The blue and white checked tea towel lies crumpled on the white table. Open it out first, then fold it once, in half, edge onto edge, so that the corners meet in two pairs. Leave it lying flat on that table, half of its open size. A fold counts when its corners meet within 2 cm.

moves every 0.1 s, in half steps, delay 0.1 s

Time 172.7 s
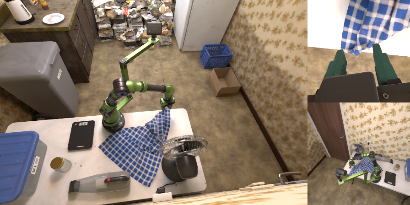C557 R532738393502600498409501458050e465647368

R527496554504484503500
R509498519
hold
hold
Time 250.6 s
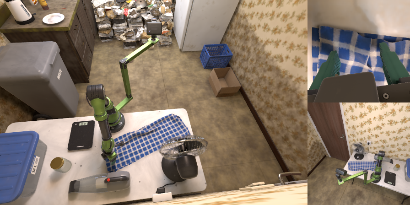C557 R434766308485598486430500571068e438642354

R502510498
R503504496500500500512
R505504495
R505504495500500500506
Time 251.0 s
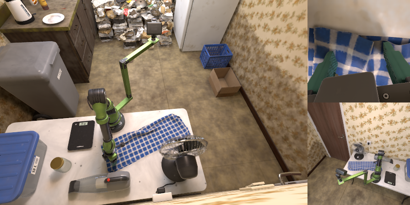C557 R434769307485598486430500571080e439643351

R505504495
R505504495
hold
R502496498
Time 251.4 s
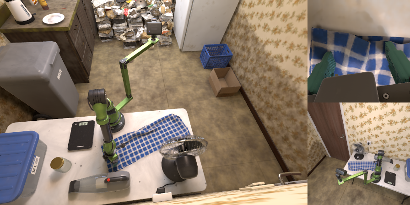C557 R435769306485598486430500571086e440644350

R502462500
R506424503500500500490
R520412513500500500484
R535426525
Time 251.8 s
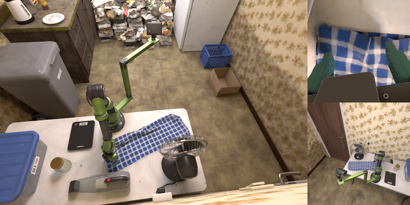C557 R436761306485598486430500571086e436641358

R528458520
R511486508
hold
hold
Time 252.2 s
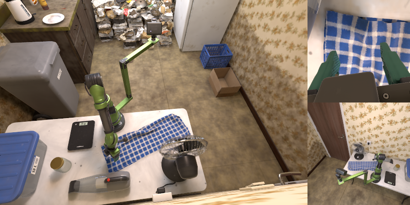C557 R441751310485598486430500571070e433639369

hold
hold
R518500519497516506483
R537500537494534513465
R546500547494542517500
